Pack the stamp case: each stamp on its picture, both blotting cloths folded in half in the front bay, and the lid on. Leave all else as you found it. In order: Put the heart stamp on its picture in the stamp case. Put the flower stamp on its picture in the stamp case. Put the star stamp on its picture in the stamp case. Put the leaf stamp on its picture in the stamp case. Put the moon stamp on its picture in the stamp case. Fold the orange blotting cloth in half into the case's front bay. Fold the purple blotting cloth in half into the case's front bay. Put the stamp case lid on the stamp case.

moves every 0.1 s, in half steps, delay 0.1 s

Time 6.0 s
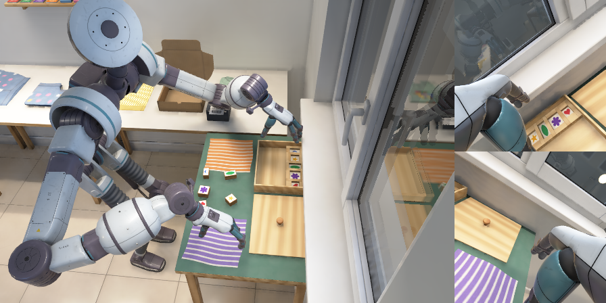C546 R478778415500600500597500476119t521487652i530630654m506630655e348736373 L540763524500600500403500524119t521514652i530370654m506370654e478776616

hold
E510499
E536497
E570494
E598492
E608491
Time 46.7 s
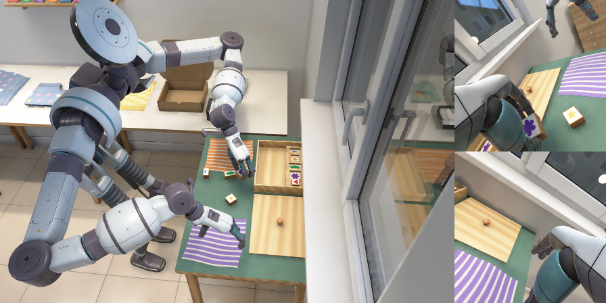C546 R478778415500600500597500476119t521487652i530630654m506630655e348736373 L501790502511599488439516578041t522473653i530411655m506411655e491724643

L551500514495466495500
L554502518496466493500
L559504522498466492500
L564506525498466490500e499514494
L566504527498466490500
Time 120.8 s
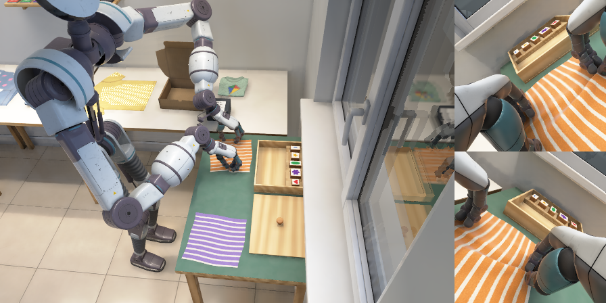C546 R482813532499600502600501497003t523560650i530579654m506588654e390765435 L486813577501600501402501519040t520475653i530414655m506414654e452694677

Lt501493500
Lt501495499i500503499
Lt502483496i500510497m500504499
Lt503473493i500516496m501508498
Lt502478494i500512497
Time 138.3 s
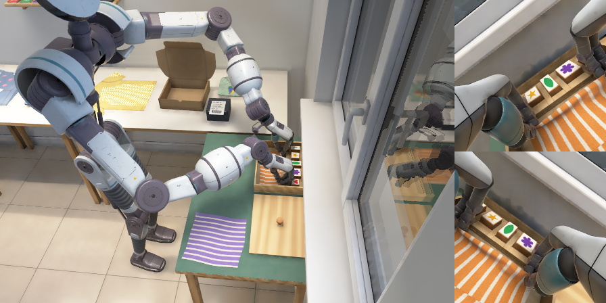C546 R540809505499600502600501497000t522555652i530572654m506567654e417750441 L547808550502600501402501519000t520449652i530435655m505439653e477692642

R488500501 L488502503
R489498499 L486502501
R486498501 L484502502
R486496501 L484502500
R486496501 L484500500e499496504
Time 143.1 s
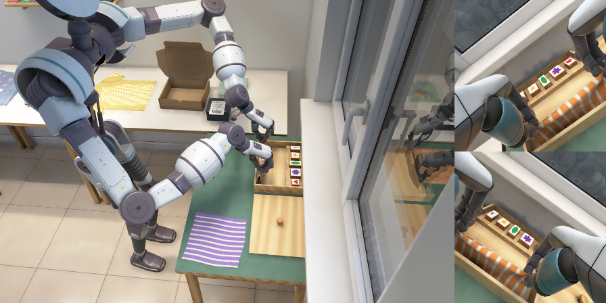C546 R518791508500600502600500497000t522555652i530572654m506567654e407750429 L524791552501600502402501519000t520449652i530435655m505439653e471683656

hold
hold
hold
R498502500 L498502500
hold
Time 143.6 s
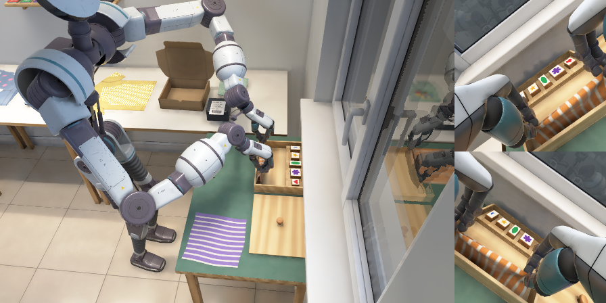C546 R518791508500600502600500497000t522555652i530572654m506567654e407750429 L524791552501600502402501519000t520449652i530435655m505439653e471683656

hold
hold
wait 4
R500504500 L500504500
R500508498 L500508500
R501516498 L500514500498500499500
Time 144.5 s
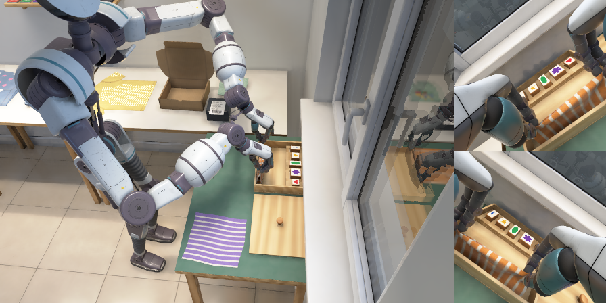C546 R518791507500600502600500497000t522555652i530572654m506567654e407750429 L524792553501600502402501519000t520449652i530435655m505439653e471684656

R503518495 L500516500
R505522497 L504520501
R508522498 L511520501
R514518499 L518518500e506502490
R518514498 L522512499
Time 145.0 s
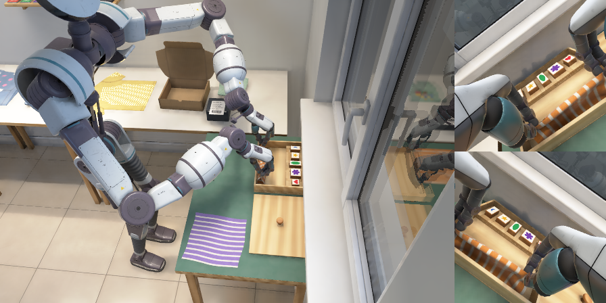C546 R520796507499600502600501497000t522555652i530572654m506567654e407751430 L525796553502600501402501519000t520449652i530435655m505439653e472686655

R522512497 L524508498
R520514497 L520512499
R520512499e512494505 L520512497
R520512497 L520512497
R520514497 L520514497
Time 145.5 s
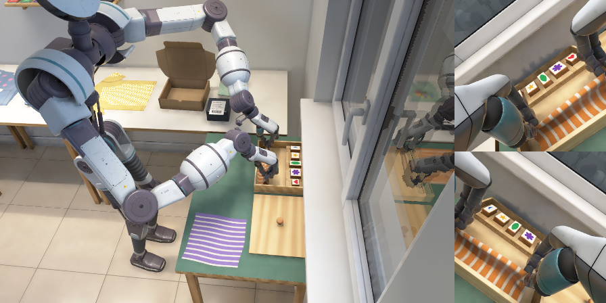C546 R525800506499600502600501497000t522555652i530572654m506567654e410750432 L531799552502600501402501519000t520449652i530435655m505439653e473687652

R520518497 L518518498
R520516497 L517518496
R520514497 L517518496
R518518498 L516518498
R518518498 L516518498e507506486
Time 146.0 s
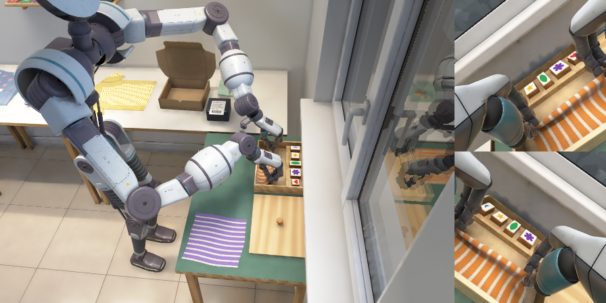C546 R530804506499600502600501497000t522555652i530572654m506567654e412751435 L536804551502600501402501519000t520449652i530435655m505439653e474690649

R516516496 L516516498e507504486
R514514499 L514514499
R512512499 L510510498
R508508500 L508508498
hold
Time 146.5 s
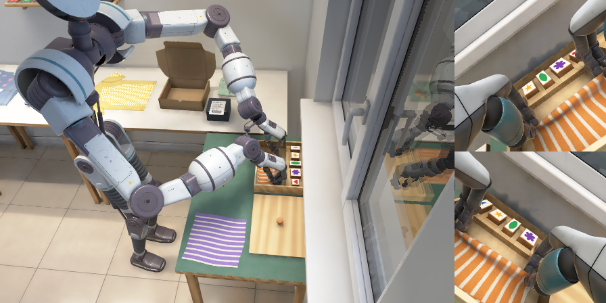C546 R534808505499600502600501497000t522555652i530572654m506567654e413751437 L539807550502600501402501519000t520449652i530435655m505439653e475691646

R500502500
L500500500
hold
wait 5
R502500500 L502500500
L504500501
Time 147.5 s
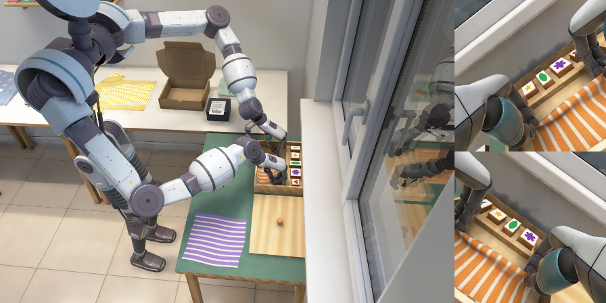C546 R534808505500600502600500497000t522555652i530572654m506567654e413751437 L540808550502600501402502519000t520449652i530435655m505439653e475692646

R504500501 L506500500
R506502500 L508500500
R506502500 L510502500
R506502500 L510502500
R506502500 L510502500
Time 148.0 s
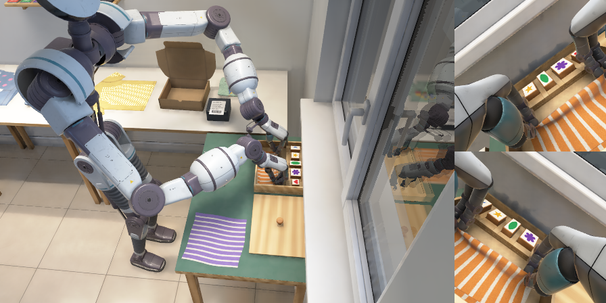C546 R535808505500600502600501497000t522555652i530572654m506567654e414751438 L542808550502600501402502519000t520449652i530435655m505439653e476692645

R508502500 L510500500
hold
L504500499
hold
hold
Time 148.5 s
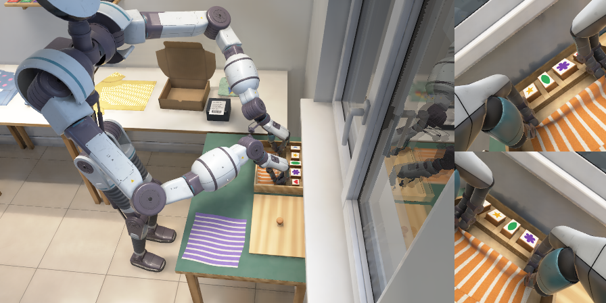C546 R536809505500600502600500497000t522555652i530572654m506567654e415751439 L543808550502600501402502519000t520449652i530435655m505439653e476692644

hold
R504500499t503526488i499484494m501492496 L502500500t505473488i498522490m501506497
R508500498t502509495i500493497m501499498 L504500499500500502500t504488495i499508495m501497499
R508498498t500490500i500502500m500508500 L506500499t502506500i499493499m501487501
R508496498t500483501i500506501m500511501 L506500499t501513501i499484501m501485501
R508496498t500482502i500508502m500511502 L506500499t501516502i499487500m500486502
R506496500500500502500t500490501i500505501m500505501 L504498499i499492500m500493501
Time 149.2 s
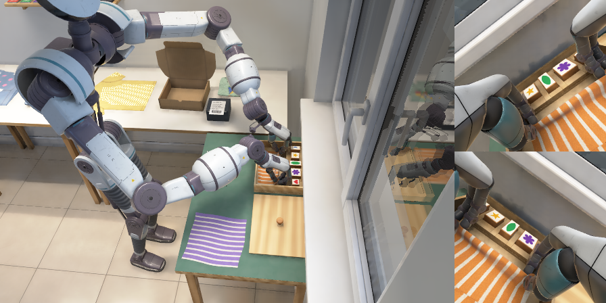C546 R538808505500600502600500497012t522543653i530576654m506576654e416750440 L544808550501600501402501519012t521457653i530424655m506425654e477692643

Lt500503500i499500499m500498500
R502500500500500500500t500501500
Lm500501500
R500500500
hold
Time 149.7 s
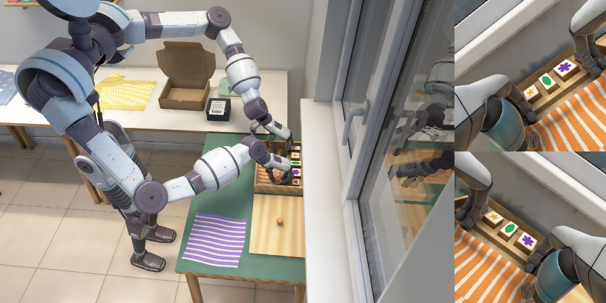C546 R539808505499600502600501497021t522538653i530579654m506579655e416750440 L545808550501600501402501519021t521463653i529422654m506422654e477692643

hold
hold
R500498500
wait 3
R496488501t500498500i500501500m500501500 L498488500t500502500i500498500m500497500e502488500
R492474502t500495500i500505500m500505500 L496472499t500506500i500494500m500494500
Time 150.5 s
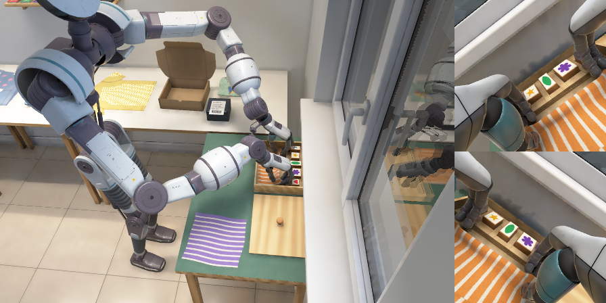C546 R538807505499600502600501497021t522538653i530579654m506579655e416750440 L545808550501600501402501519021t521463653i529422654m506422654e477691643

R488454503t500491500i500508500m500508500 L492452500t500509500i500491500m500491500
R480448503t500490500i500510500m500510500e499486478 L482446500502498500500t500511500i500489500m500490500
R467446498t500492500i500508500m500508500 L468446498
R454450491498502500500t500495500 L458450490500502500500t500504500e496472517
R448468472 L450470471e500484502
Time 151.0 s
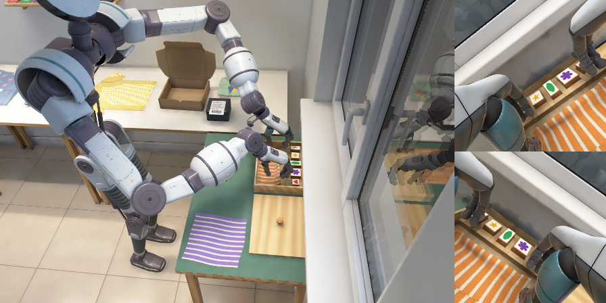C546 R533795505500600502600500497044t521526653i530590654m506590655e414747433 L540796549502600502402501518045t521475653i529409654m506409654e475684648

R446486449498502500500 L447484451500504502500e508496484
R451496434 L449494434e517506467
R454498431 L454496431e519508460
R455498429500502500500 L458498430500502500500e520508456
R455498429 L458496432e517508452
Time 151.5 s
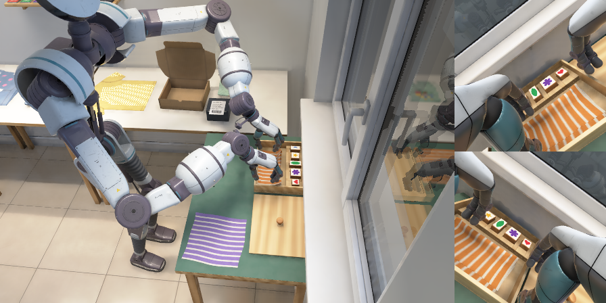C546 R520792491500600501600500495046t521525653i530591654m506591655e401746419 L527792536501600501402501520046t521475653i529408654m506409654e479685641

R454502431498502500500 L457500434500502500500e517510451
R458502432 L458498432500504500500e517510451
R456502433 L460500432e516512449
R454504431 L460502432500502502500e516514447
R453500433498502500500 L458498430e513512445
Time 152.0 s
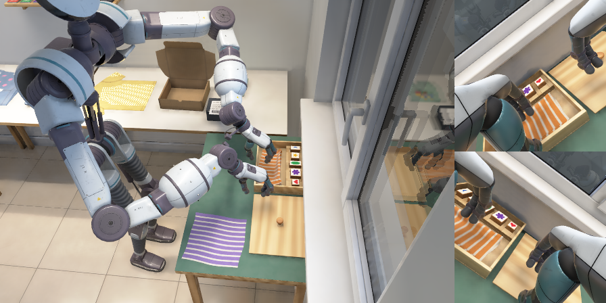C546 R509792474501600500600499494046t521525653i530591654m506591655e386742406 L517792519501600501403501523046t521475653i529408654m506409654e483688628

R453498435 L452500432500502500500e513512443
R454498437500502500500 L451502434500504500500e512514441
R454500437 L453504433e510516440
R453504435500502502500 L455502435e507516438
R453502433 L455502433500502500500e505514437
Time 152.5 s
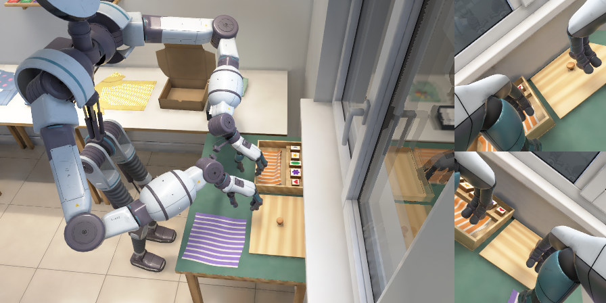C546 R497792457501600499600499493046t521525653i530591654m506591655e371735395 L505792501501600501403500525046t521475653i529408654m506409654e486692612

R450502432500502500500 L453504433e504516435
R448502432500502500500 L453506433500502500500e504518433
R449502434 L455502433e502518432
R451502434500502502500 L455504433500502500500e499518430
R453502435 L456504431e495518429
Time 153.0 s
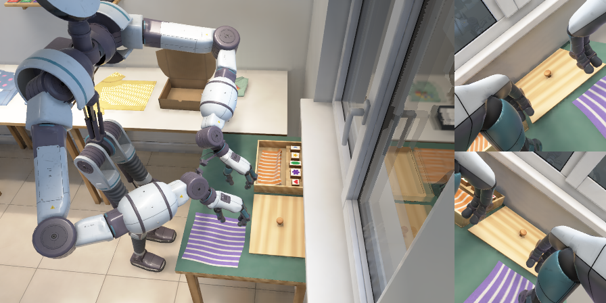C546 R484793440501600499600499491046t521525653i530591654m506591655e355724386 L493793484501600501403500526046t521475653i529408654m506409654e486696595

R451506436500504500500 L455508433500502500500e493518430
R449508434 L454506431e490518428
R447514435 L455510433500502500500e488520429
R449520436500502502500 L454518437500504500500e485524432
R455530443 L457530445e483528438
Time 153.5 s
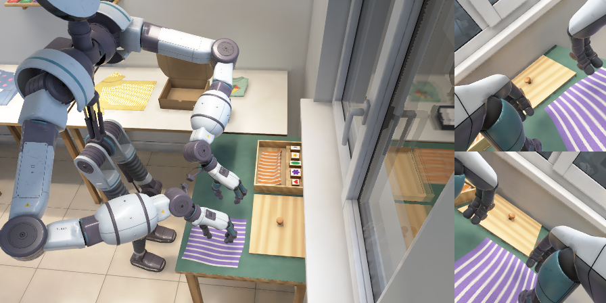C546 R471795424501600499599499489046t521525653i530591654m506591655e341711379 L481795467500600501404500528046t521475653i529408654m506409654e484701577

R469544458 L470544462
R483550473 L484552477500500498500
R491546488 L491548490
R497534495 L494536493
R498518499 L497518497
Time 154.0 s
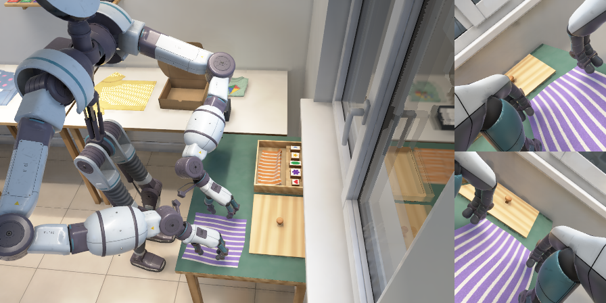C546 R465805416500600499599500488046t521525653i530591654m506591655e338711379 L476806460501600502404500528046t521475653i529408654m506409654e480709570

hold
hold
hold
R500506502 L498504500
R502510501 L498506500e501496496
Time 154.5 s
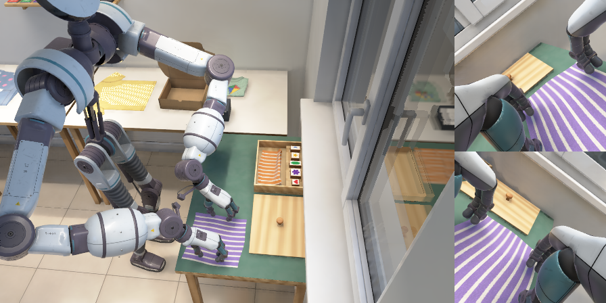C546 R465807415500600499599500488046t521525653i530591654m506591655e338712380 L475808459501600501404501528046t521475653i529408654m506409654e479710570

R502514501 L498510500
R502514501 L498512500500502500500
R502518501498502500500 L498516500
R502518501 L498516500
R502514500 L498512500
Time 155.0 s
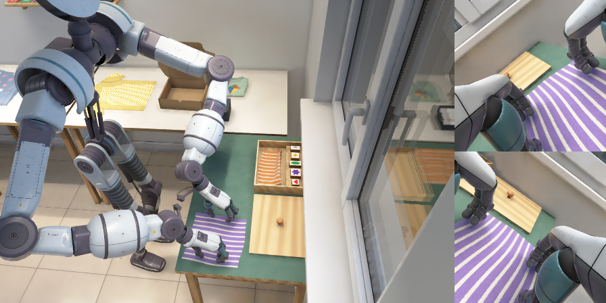C546 R465811416500600498599500488046t521525653i530591654m506591655e339715381 L475811459501600501404501529046t521475653i529408654m506409654e479711569

R502508500 L498508500
R502504500 L500504500
hold
hold
hold
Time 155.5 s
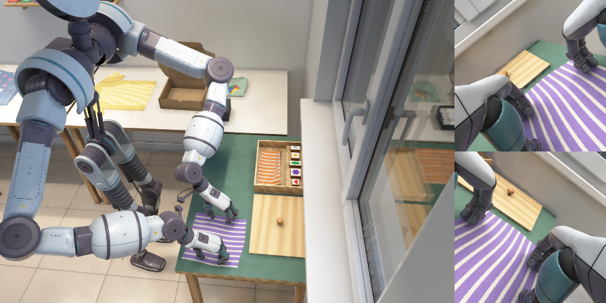C546 R466812416500600498599500487046t521525653i530591654m506591655e339716381 L474812459501600501404501529046t521475653i529408654m506409654e478712569

R500502500
R500504500 L500504500
R500506500 L500506500
R500506500 L500506500
R498506500 L500504500
L500504500
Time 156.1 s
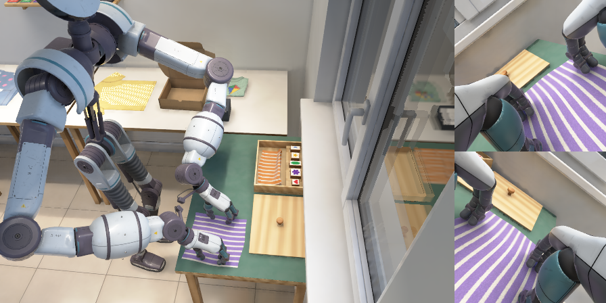C546 R466813416500600498599500487046t521525653i530591654m506591655e339716381 L474813459501600501404501529046t521475653i529408654m506409654e478713569

L500504500
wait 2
R500506500 L502504500500500502500
hold
R500504500 L500504500500500502500i501501500
L500504500
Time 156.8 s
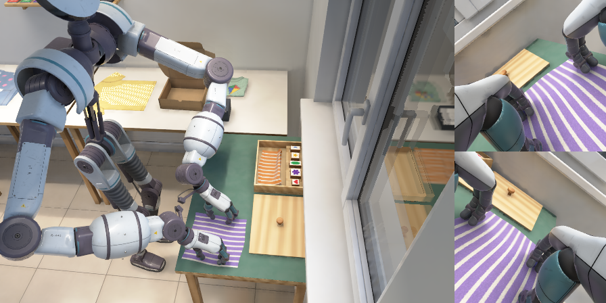C546 R466813416500600498599500487046t521524653i530591655m506591655e339717381 L474813459500600501404500529046t521475653i530409654m506409654e478713569

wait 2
R500506500i500500501
Rt501500500
hold
Lm499499501
Li500501501
Rt500504500i500495500m500496500 Lt500497500i500503500m500503500
Rt500505500i500493500m500495500 L500506500t500493500i500505500m500505500
R498506500t500505500i500492499m500495500 Lt500494500i500506500m500505500
Rt500505500i500497499m500495500 Lm500505500
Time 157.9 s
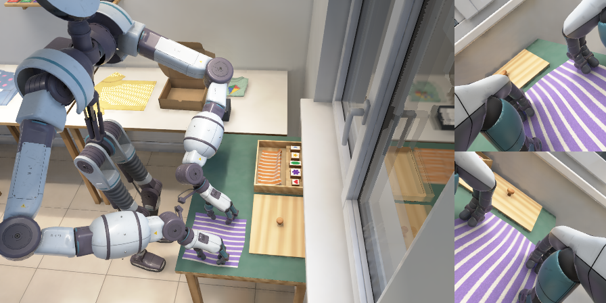C546 R466813416501600498599499487038t521528653i530587655m506587655e339717381 L475813459500600501404500529039t521471653i530411655m506412655e478713569

Rt500505500m500495500 Lt500496500i500507500m500506500
Rt500504500m500496500 Li500508499m500505500
Rt500501500i500499500m500499500 L498506500t500497500
R501504498t501513497i500490498m500496498 Lt501490498i500512498m500504499
Rt502524493i500483496m500492497 Lt502479494i499518495m500507497
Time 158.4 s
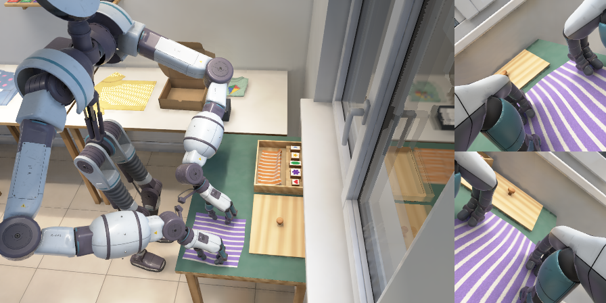C546 R466813416500600498599500487030t521532653i530583654m506582654e339716381 L475813459501600501404500529027t522465653i530415655m506419655e478713569

Rt503528491i500482495m500491497 Lt502477493i499519495m500508497
Rt502515496i500490498 L498502500t499508502i500497501m500497501
Rt500501501i500499500m500498500 Li501489504
Rt499494503i500501501m500500501 Li501489503
Rt499492504i500503502m500500502 Li500494501m500497501
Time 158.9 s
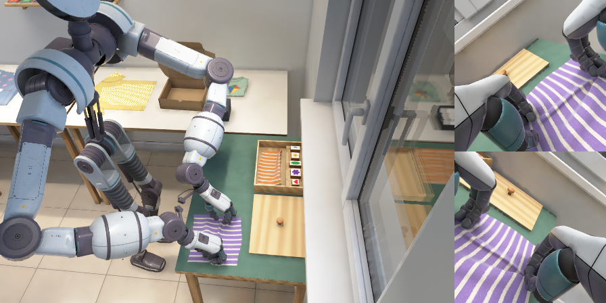C546 R466813416500600498599500487000t523553649i530570651m506574652e339717381 L474813459500600502404499529023t521464653i530421654m506419654e478713569

Rt499492503i500503502 Li500495500m500499500
Ri500502501
Li500496501
Rt500498501i500501501
Rt500497501i500501501m500500501
Rt500497501i500502501
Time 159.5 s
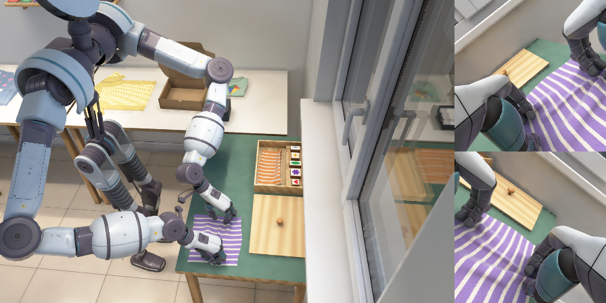C546 R466813416500600498599500487008t522544652i530572654m506573654e339717381 L474813459500600502404499529027t521465653i530419654m506418654e478713569

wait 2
L500500500
Rt500498501 L500494500500500500500
R500500500 L500500500
Li500501500
R500502500t500499500 Li500502500
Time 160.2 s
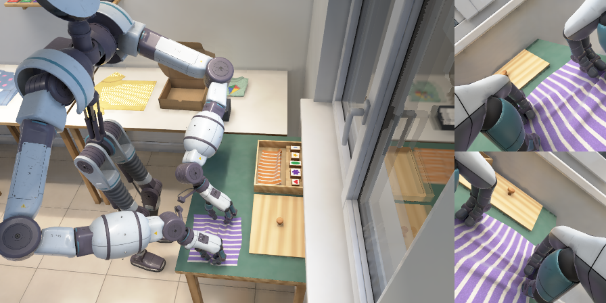C546 R466813416500600498599500487011t522542653i530574654m506573654e339716381 L474813459500600502404500529028t521466653i530416655m506418654e478713569

hold
hold
hold
L494498500t500502500i500498499m500498500
L488496501500498500500t500506500i500495499m500494500
L484494502500496498500t500509500i500491500m500491500
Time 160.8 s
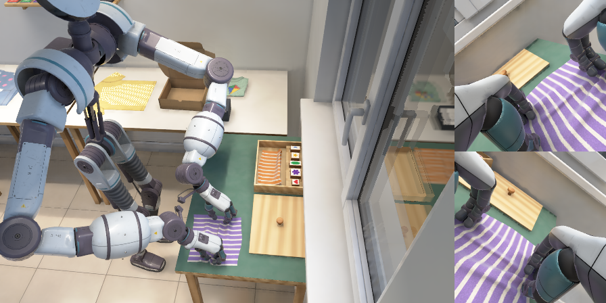C546 R466813416500600498599500487011t522542653i530574654m506573654e339716381 L474813459500600501404499529029t521467653i530417654m506417654e478713569

L484494502t500509500i500492500m500492500
hold
Li500498500
hold
hold
